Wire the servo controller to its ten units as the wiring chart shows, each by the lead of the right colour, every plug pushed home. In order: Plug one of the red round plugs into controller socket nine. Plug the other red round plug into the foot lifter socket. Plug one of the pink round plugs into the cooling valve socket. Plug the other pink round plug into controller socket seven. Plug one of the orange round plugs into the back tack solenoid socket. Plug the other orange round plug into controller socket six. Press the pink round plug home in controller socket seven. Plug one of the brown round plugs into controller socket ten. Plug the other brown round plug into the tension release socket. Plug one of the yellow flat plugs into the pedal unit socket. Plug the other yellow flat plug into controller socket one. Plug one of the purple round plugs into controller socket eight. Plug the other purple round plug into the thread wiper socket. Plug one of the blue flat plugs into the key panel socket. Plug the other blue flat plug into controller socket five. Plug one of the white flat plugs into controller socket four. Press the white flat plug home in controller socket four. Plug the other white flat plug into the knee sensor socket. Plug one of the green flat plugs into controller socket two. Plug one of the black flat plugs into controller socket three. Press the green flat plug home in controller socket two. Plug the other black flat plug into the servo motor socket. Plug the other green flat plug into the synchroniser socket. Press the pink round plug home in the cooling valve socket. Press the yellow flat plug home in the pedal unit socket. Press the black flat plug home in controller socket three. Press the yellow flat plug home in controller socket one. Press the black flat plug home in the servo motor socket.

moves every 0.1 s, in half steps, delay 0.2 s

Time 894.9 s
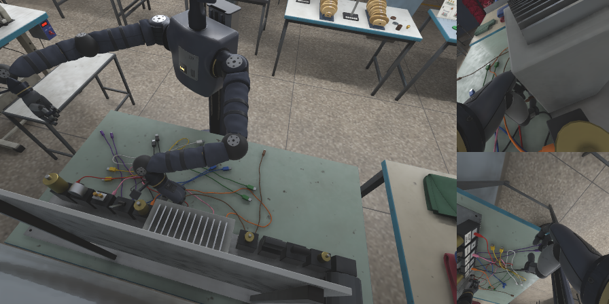C555 R331676407584534458470594515011t518529607i518565608m506543574r490541566l478540559e355634481 L460705324494596473402500522000t517465606i519444608m507455562r490457556l478458551e514646359

L501500504
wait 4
L501498501t501481488i504519487
hold
hold
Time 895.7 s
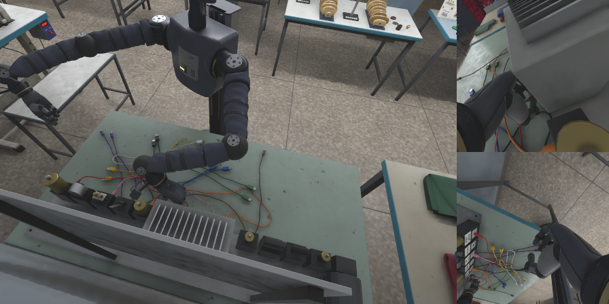C555 R331676407584534458470594515011t518529607i518565608m506543574r490541566l478540559e355634481 L460705324494596474402500522000t517465606i519445608m507455562r490457556l478458551e514646359

hold
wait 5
Lt501489494i502511493
L500500503t500499500i500501500
Lt500501500i500499500
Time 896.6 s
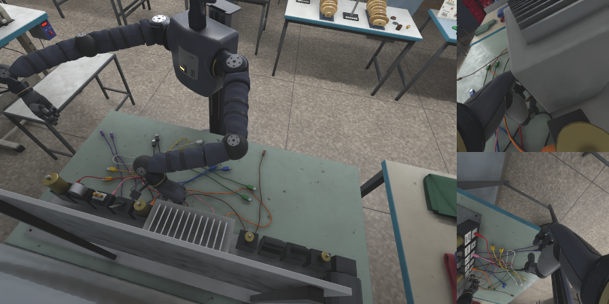C555 R331676407584534458470594515011t518529607i518565608m506543574r490541566l478540559e355634481 L460705324494596474402500522000t517465606i519444609m507455562r490457555l478458551e514646359

Lt500503500i500498500
L500502503t500504500i500497499
Lt500507500i499491499m500501502r500501502l500501501
L500500500t501505500i499491499m500502507r500502504l501501504
